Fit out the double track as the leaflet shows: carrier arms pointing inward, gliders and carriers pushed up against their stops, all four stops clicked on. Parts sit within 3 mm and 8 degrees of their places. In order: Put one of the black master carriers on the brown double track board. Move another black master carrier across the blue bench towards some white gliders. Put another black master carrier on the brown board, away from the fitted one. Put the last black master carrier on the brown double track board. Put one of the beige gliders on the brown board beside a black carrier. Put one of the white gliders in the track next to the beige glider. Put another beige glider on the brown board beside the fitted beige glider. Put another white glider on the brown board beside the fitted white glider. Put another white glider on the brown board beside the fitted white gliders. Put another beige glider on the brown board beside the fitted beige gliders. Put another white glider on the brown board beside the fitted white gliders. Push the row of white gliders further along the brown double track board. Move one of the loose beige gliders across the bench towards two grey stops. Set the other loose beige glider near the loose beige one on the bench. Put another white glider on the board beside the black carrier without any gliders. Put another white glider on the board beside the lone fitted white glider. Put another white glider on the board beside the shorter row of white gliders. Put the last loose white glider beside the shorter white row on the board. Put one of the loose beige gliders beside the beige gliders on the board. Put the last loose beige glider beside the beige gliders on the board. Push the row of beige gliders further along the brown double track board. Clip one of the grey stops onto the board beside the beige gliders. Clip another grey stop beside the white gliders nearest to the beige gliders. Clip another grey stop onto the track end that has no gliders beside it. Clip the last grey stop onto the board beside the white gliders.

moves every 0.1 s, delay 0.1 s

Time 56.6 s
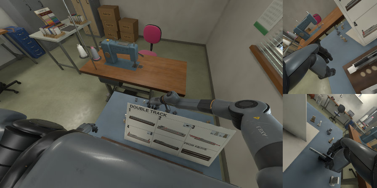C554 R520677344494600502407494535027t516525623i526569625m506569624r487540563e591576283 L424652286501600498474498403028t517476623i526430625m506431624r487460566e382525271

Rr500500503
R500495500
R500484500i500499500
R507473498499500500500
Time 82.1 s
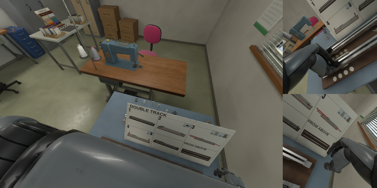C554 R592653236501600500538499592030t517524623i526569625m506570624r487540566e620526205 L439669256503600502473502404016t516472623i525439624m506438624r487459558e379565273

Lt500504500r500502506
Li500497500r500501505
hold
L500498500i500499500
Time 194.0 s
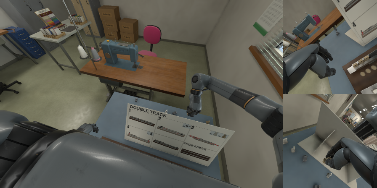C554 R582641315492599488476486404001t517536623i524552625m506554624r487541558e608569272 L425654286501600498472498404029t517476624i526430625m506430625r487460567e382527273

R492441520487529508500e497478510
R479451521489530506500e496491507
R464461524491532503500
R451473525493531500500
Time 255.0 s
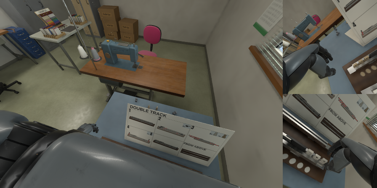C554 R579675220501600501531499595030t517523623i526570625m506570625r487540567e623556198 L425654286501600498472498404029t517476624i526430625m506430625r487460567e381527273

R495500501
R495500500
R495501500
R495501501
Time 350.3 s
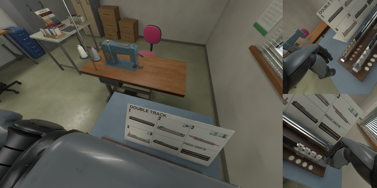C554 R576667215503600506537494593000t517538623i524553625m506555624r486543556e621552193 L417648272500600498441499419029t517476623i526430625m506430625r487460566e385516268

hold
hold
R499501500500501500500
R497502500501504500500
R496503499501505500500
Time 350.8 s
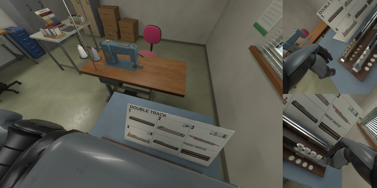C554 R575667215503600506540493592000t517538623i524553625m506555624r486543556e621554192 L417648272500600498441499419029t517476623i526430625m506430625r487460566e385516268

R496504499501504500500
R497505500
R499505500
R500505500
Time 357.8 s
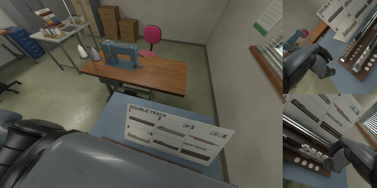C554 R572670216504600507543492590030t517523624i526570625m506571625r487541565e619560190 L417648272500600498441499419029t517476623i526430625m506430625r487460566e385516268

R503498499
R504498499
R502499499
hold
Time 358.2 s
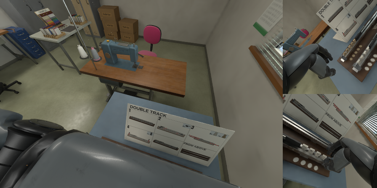C554 R573670215504600507543492590030t517523624i526570625m506570625r487540566e619559190 L417648272500600498441499419029t517476623i526430625m506430625r487460566e385516268

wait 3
Rt500505500i500496500m500495500
Ri500495500
Rt500505500i500495500m500494500
Rt500504500i500495500m500494500
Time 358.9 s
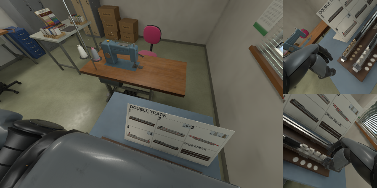C554 R573670215504600507543492590023t517527624i525567625m506566625r487540566e619558190 L417648272500600498441499419029t517476623i526430625m506430625r487460566e385516268

Rt500504500i500495500m500494500
Rt500505500i500495500m500494500
Rt500505500i500495500m500494500
Rt500505500i500495500m500494500
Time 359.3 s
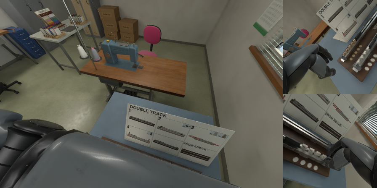C554 R573670215504600507543492590012t517532624i525561625m506559625r487540566e619558190 L418648272500600498441499419029t517476623i526430625m506430625r487460566e385516268

Rt500505500i499495500m500494500
Rt500505500i499494500m500499500
Rt500502500i500497500m500498499
Rt500507497i500497498m500495497r500500499
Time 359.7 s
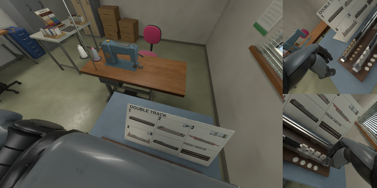C554 R573670215504600507543492590003t517536624i524555625m506555626r487540566e619558190 L417648272500600498441499419029t517476623i526430625m506430625r487460566e385516268

Rt501512495i500496497m500492496r500500497
hold
Ri500495499r500500497
Rm500492497r500500497
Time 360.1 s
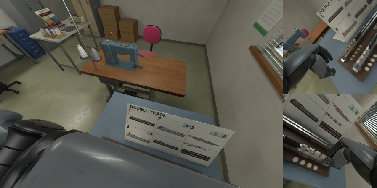C554 R573670215504600507543492590000t517538623i524555624m506554625r487540564e619559190 L417648272500600498441499419029t517476623i526430625m506430625r487460566e385516268

R500501500t501510497i500494498
R499502500r500500497
R499502500
R500502500t501513496r500501497
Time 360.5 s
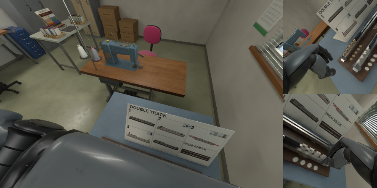C554 R573670215504600507543492590000t517537623i524554624m506554625r487540561e619559190 L417648272500600498441499419029t517476623i526430625m506430625r487460566e385516268

Rt502515495i500494498m500492496
Rt502516495i499493498m500491496r500501498
Rt502515495i499493497m500491495r500501498
Rr500501499
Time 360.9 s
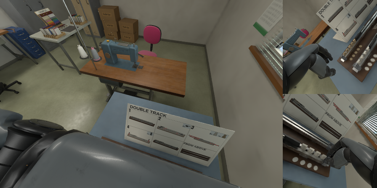C554 R573670215504600507543492590000t517538623i524555625m506554625r487541558e619559190 L417648272500600498441499419029t517476623i526430625m506430625r487460566e385516268

Ri499492497m500490495r500501499
hold
R499499500
hold
R499499500
hold
hold
R499498499
hold
R499497500
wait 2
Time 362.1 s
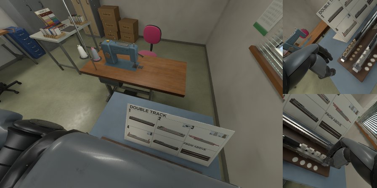C554 R573670215504600507543492590000t517538623i524555625m506554625r486543556e619559190 L417647272500600498441499419029t517476623i526430625m506430625r487460566e385516268

R499497499500500499500
hold
hold
R499500500
hold
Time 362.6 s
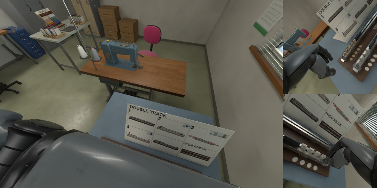C554 R573670215505600507543492590000t517538623i524555625m506554625r486543556e619559190 L417647272500600498441499419029t517476623i526430625m506430625r487460566e385516268

hold
hold
R500500500
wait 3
Rt501513495m500491495
Rt501506498i500496499m500496498
Rt500499500i500501500m500501500
hold
Rt500499500i500502500m500501500
Rt500498500i500502500m500502500
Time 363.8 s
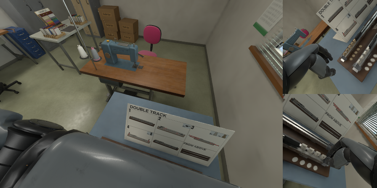C554 R573670215505600507543492590003t517536624i524556625m506556626r486543556e619559190 L417648272500600498441499419029t517476623i526430625m506430625r487460566e385516268

Rt500497500i500503500m500503500
Rt500491500i501508500m500512499r500499504
Rt500488500i501512500m500514499r500499505
Rt500491500m500511499r500500506
Rm500504500r500499506
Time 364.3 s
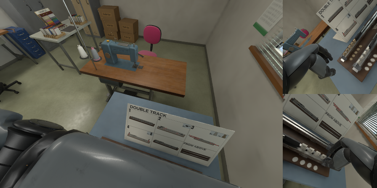C554 R573670215505600507543492590024t517527624i525566625m506568625r487542560e619559190 L418648272500600498441499419029t517476623i526430625m506430625r487460566e385516268

hold
Rr500499504
R499493500
R499484500
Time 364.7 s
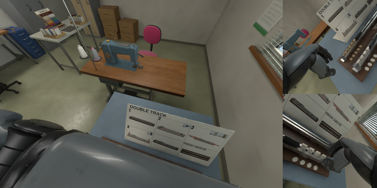C554 R573670215505600507543492590029t517524624i526570625m506570625r487541566e619559190 L417648272500600498441499419029t517476623i526430625m506430625r487460566e385516268

R504475501499496500500
R512468503499491501500
R522468506498484501500
R530473508497477501500
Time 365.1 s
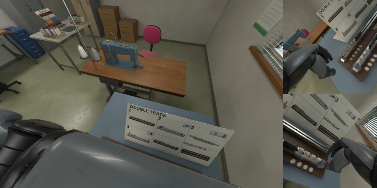C554 R575660216504600506537493592029t517524624i526570625m506570625r487541567e621547193 L418648273500600498441499419029t517476623i526430625m506430625r487460566e385516268

R530479509497476501500
R526483508497480501500
R520487506498485500500
R513492503499490500500
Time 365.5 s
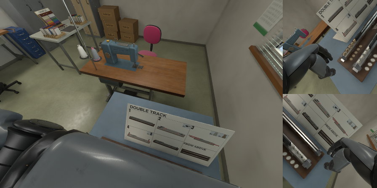C554 R587650220501600502503498600029t517524624i526570625m506570625r487541567e618520203 L417648272500600498441499419029t517476623i526430625m506430625r487460566e385516268

R507496502500495500500
R503499501500498500500
R501500500
hold
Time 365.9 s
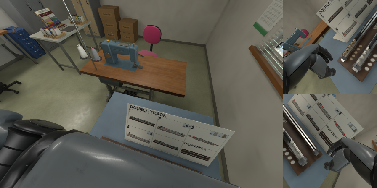C554 R589648220501600501496499600029t517524624i526570625m506570625r487541567e617518205 L417648272500600498441499419029t517476623i526430625m506430625r487460566e385516268

hold
hold
hold
hold
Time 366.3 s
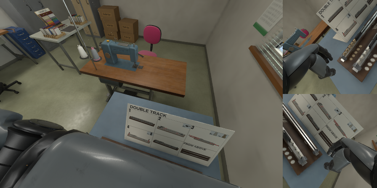C554 R589648220501600501496499600029t517524624i526570625m506570625r487541567e617518205 L418648272500600498441499419029t517476623i526430625m506430625r487460566e385516268

hold
hold
hold
hold
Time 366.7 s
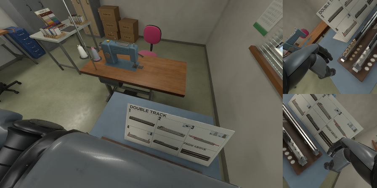C554 R589648220501600501496499600029t517524624i526570625m506570625r487541567e617518205 L417648272500600498441499419029t517476623i526430625m506430625r487460566e385516268

done
